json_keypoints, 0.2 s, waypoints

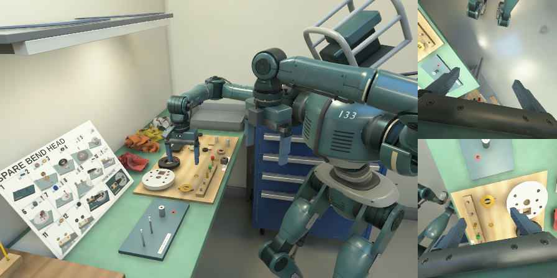R 468 -322 146, 0 1 -100, 69 -72 0, 91. L 414 47 327, 0 0 -100, 0 100 0, 110. Base. Camera 853 519 662, -46 -78 -43, -85 52 -4
{"right": {"points": [467.7, -322.2, 266.3, 429.4, -281.5, 146.5, 506.6, -361.6, 146.2]}, "left": {"points": [414.1, 46.6, 447.5, 414.1, 111.5, 327.4, 414.3, -18.5, 327.5]}, "base": [0.0, 0.0, 0.000]}

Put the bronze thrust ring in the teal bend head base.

{"right": {"points": [467.6, -321.3, 218.3, 441.4, -293.7, 98.5, 494.1, -347.4, 98.2]}}
